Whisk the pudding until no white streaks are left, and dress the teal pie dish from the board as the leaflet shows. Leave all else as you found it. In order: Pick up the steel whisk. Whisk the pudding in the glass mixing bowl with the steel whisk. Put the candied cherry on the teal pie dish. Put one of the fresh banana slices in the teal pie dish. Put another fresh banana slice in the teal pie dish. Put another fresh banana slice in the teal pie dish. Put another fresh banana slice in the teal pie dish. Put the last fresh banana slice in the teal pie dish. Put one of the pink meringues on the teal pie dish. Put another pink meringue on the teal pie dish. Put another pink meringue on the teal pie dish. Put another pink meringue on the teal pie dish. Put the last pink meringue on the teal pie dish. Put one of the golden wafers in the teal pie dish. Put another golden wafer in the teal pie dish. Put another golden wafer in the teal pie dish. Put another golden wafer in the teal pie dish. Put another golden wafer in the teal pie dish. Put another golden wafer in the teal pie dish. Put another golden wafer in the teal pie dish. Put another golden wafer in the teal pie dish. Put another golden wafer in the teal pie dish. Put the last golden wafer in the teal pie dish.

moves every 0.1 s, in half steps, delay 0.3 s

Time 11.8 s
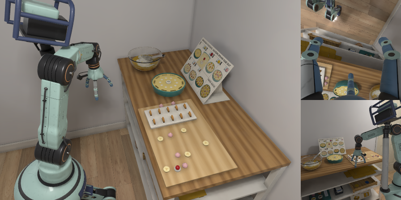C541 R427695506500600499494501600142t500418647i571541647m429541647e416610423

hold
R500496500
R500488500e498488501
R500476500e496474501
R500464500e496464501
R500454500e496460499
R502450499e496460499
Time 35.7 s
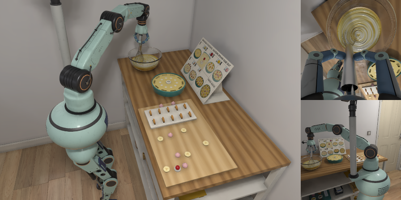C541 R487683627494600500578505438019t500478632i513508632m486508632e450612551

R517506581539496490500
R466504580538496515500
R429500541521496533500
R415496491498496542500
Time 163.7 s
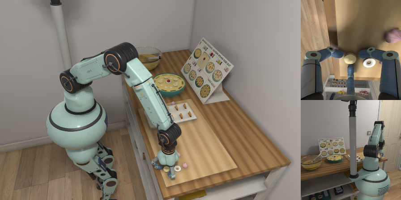C541 R520733397500600500598500481042t500471632i525515632m475514632e474606435

Rt500505501i496498501m504498501
hold
R500502500i496497500m504498500
Rt500503500i496497500m504497500
Rt500503500i496497500m504497500
Ri496498500m504498500
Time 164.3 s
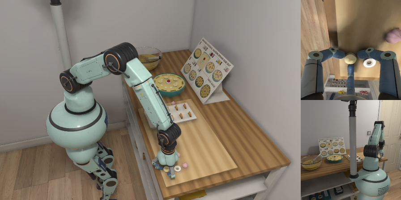C541 R520733397500600500598500481034t500476633i522513633m478513633e474606435

Rt500503500i496498500m504498500
Rt500500499i498499499m502499499
Rt500501498i497498497m504498497
R500502500
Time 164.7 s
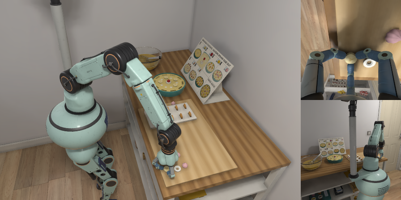C541 R520733397500600500598500481027t500478633i518510633m481510633e474606435

R500494500i497499498m503499498
R499482503m502499499
R500466508500502500500
R501452518t500501500
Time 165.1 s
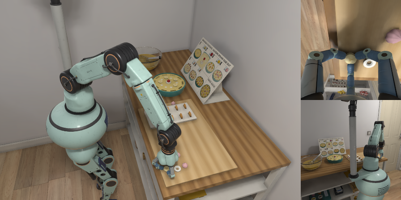C541 R520733397500600500598500481026t500478632i518509632m482510632e474606435

R503442543i498499499
R505442570500502500500
R506454592500504500500
R508466606501504502500
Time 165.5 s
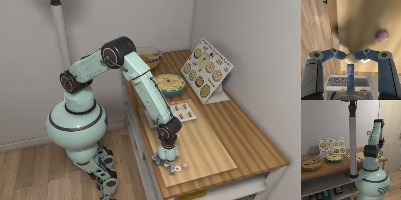C541 R520724400500600500598500480026t500478632i518510632m482510632e472601438

R510478614501504502500
R508486615502504499500m502498499
R509492617502504499500
R509494619503504501500
